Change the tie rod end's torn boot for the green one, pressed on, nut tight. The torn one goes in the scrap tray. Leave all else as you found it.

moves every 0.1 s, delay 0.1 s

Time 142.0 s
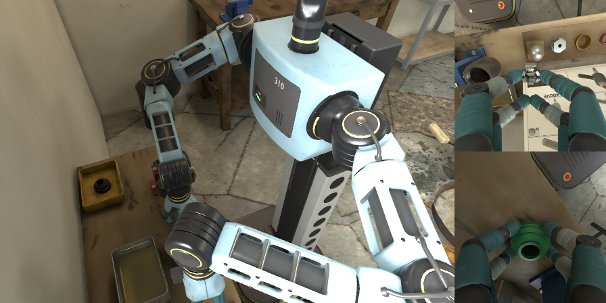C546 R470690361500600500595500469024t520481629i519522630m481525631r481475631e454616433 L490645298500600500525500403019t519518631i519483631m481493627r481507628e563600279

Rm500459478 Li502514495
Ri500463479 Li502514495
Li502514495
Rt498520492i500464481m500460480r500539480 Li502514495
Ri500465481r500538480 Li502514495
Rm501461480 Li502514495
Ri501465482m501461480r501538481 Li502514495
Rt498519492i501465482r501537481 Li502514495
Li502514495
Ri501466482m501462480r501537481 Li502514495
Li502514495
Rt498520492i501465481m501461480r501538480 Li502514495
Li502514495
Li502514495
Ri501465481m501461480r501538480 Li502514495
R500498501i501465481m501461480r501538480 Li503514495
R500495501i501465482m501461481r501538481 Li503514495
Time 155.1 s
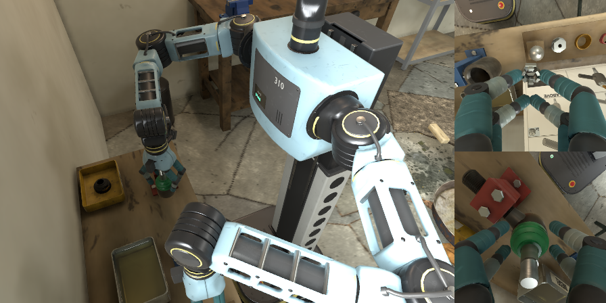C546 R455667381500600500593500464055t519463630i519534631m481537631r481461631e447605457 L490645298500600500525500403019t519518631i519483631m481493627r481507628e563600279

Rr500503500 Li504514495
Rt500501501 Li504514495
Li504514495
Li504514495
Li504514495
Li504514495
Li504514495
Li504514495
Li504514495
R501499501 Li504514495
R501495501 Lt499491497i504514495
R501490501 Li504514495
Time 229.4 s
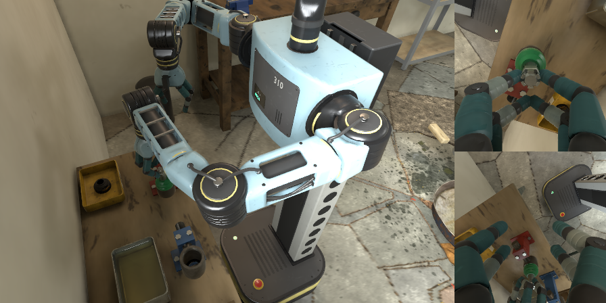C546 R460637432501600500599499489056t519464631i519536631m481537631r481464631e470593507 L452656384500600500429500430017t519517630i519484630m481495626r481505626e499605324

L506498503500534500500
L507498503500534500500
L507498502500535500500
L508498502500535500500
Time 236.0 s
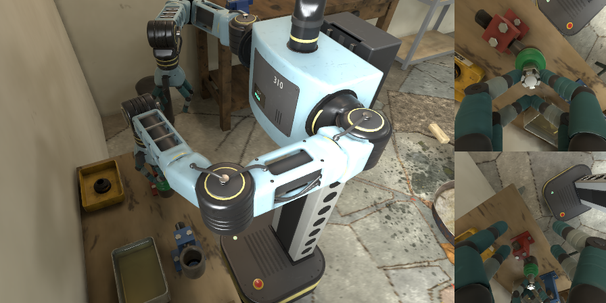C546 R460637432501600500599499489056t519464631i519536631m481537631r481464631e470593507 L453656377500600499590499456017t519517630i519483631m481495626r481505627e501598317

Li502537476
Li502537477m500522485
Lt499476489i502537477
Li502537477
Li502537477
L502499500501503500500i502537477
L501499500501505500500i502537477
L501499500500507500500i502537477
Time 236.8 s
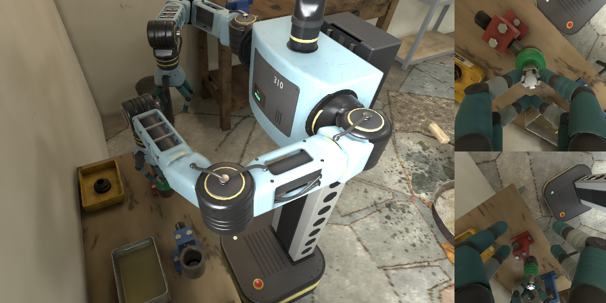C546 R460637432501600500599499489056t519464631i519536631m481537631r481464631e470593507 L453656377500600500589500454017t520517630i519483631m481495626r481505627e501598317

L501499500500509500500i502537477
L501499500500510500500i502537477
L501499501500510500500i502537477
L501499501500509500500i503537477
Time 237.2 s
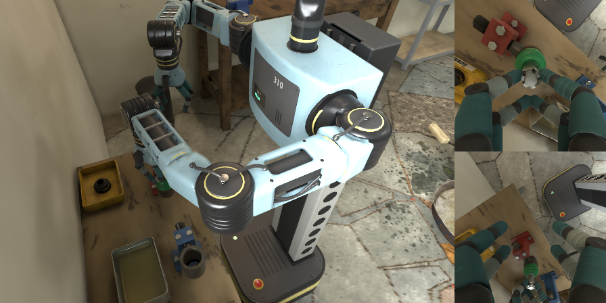C546 R460637432501600500599499489056t519464631i519536631m481537631r481464631e470593507 L452656377501600500584499446017t520517630i519483631m481495626r481505627e501598318

L501499500500507500500t498476489i503537477
Li503537477
L502499500500504501500i503537477
Li503537477
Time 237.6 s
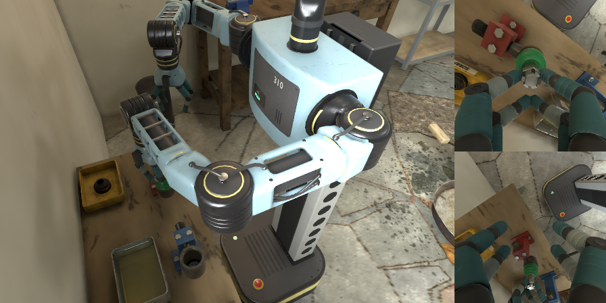C546 R460637432501600500599499489056t519464631i519536631m481537631r481464631e470593507 L452656378501600500582499443018t520517630i519483631m481495626r481505627e500598318

Li503537477r500478485
Li503537477
Lt498476489i503537477
Lt499488496i502521491m500512494r500488494
Lt501500500i500499500m500499500r500499500
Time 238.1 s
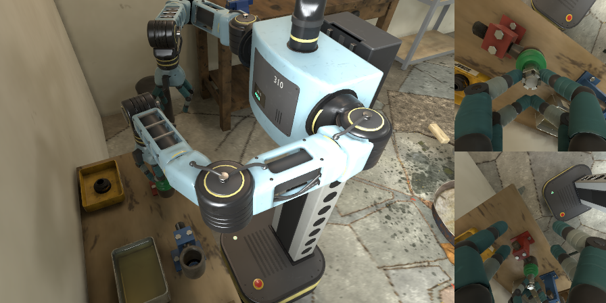C546 R460637432501600500599499489056t519464631i519536631m481537631r481464631e469593507 L452656378500600500581500441019t520518631i519483631m481495627r481506627e500598318

Lt500502500i500498500m500498500r500502500
Lt500504500i500496500m500496500r500504500
Lt499511500i500491500m500486502r500514502
L501500499t499524500i500477499m500471504r500528504
Lt499532500i500468499m500460504r500539504
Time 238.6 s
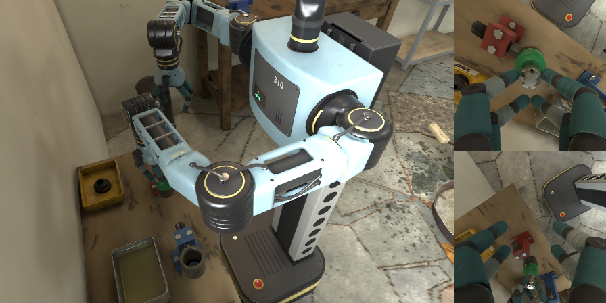C546 R460637432501600500599499489056t519464631i519536631m481537631r481464631e469593507 L452656377500600500581500441029t520523631i519478631m481490627r481511628e501598318

Lt499529500i500469499m500461502r500539502
Lt499517500i500480500
Lm500485499r500515499
hold
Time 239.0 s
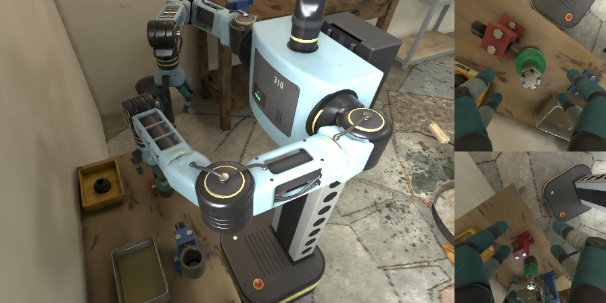C546 R460637432501600500599499489056t519464631i519536631m481537631r481464631e470593507 L452656377500600500580500441097t519557631i519444631m481446632r481554632e501598318

Li500499500
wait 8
L502497500
L502493500
L501486500
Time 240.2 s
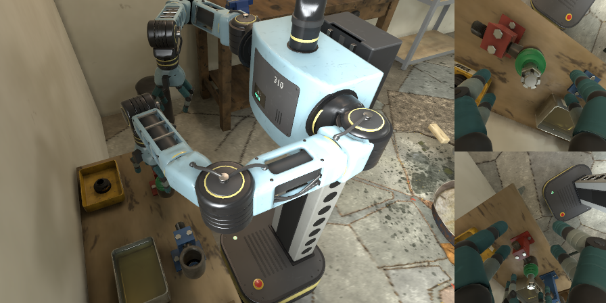C546 R460637432501600500599499489056t519464631i519536631m481537631r481464631e470593507 L452656378500600500580500441100t518558631i519442631m481442631r481557631e501598318

L501479499
L502472498500498500500
L505465496500496500500
L510462493500493500500
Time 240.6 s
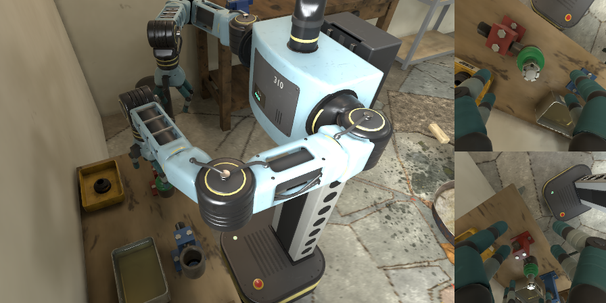C546 R460637432501600500599499489056t519464631i519536631m481537631r481464631e470593507 L452650377500600500581500441100t518558631i519442631m481442631r481557631e501595318

L516464489500489500500
L522469487500487499500
L525474485500485499500
L527478484500485499500
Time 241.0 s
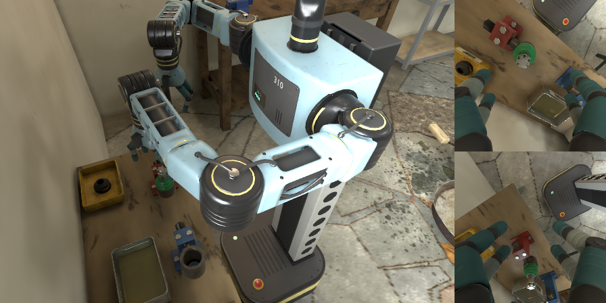C546 R460637432501600500599499489056t519464631i519536631m481537631r481464631e470593507 L456639375500600500586500449100t518558631i519442631m481442631r481557631e503590314

L529482483500485499500
L531484483500485500500
L535485482500484500500
L538486481500484499500
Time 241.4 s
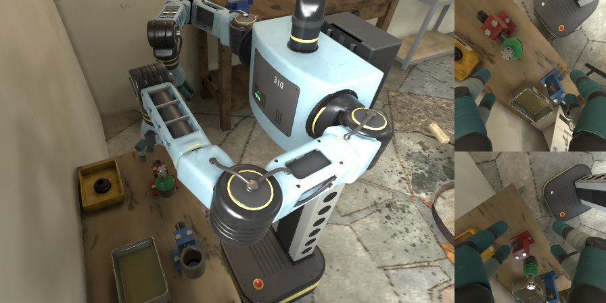C546 R460637432501600500599499489056t519464631i519536631m481537631r481464631e470593507 L466632369499600500594501467100t518558631i519442631m481442631r481557631e509587305

L540487480500483499500
L542490479500483499500
L544493478500482499500
L544496478500483499500
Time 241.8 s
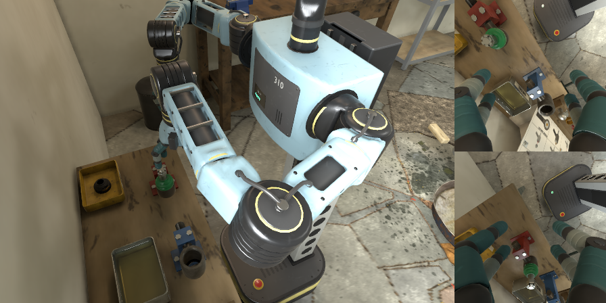C546 R460637432501600500599499489056t519464631i519536631m481537631r481464631e470593507 L477628363499600500598501482100t518558631i519442631m481442631r481557631e515586298

L543497479500485499500
L537498482499487499500
L530498486499490498500
L521499490500493498500
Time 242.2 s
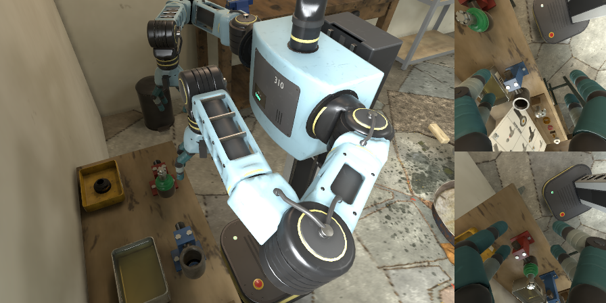C546 R460637432501600500599499489056t519464631i519536631m481537631r481464631e470593507 L490627357499600500600501500100t518558631i519442631m481442631r481557631e526586290

L513499494500496499500
hold
L503500499
hold
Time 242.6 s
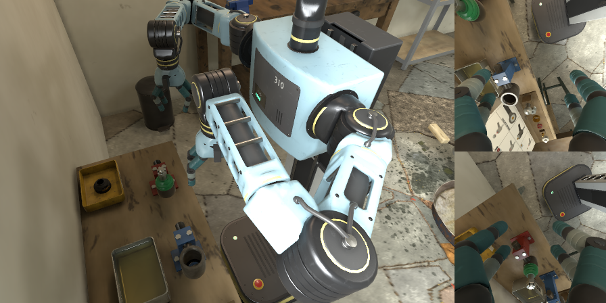C546 R460637432501600500599499489056t519464631i519536631m481537631r481464631e470593507 L495626354500600500600500506100t518558631i519442631m481442631r481557631e530586288

hold
hold
hold
L501501500
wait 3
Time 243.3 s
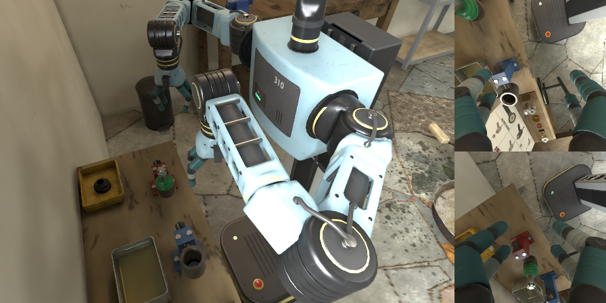C546 R460637432501600500599499489056t519464631i519536631m481537631r481464631e470593507 L495627354500600500600500506100t518558631i519442631m481442631r481557631e530586288

hold
hold
hold
hold
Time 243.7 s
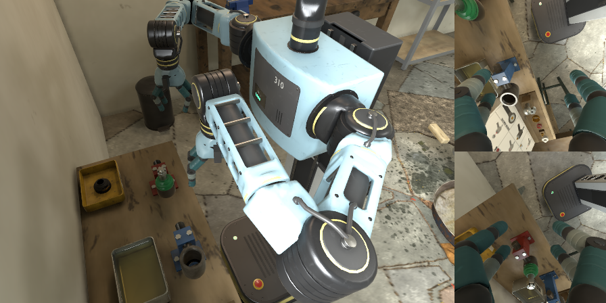C546 R460637432501600500599499489056t519464631i519536631m481537631r481464631e470593507 L495627354500600500600500506100t518558631i519442631m481442631r481557631e530586288

hold
hold
hold
hold
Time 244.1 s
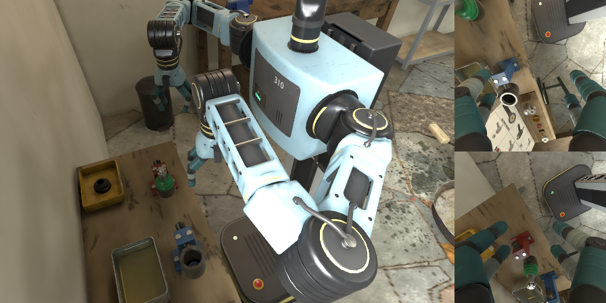C546 R460637432501600500599499489056t519464631i519536631m481537631r481464631e470593507 L495627354500600500600500506100t518558631i519442631m481442631r481557631e530586288

done
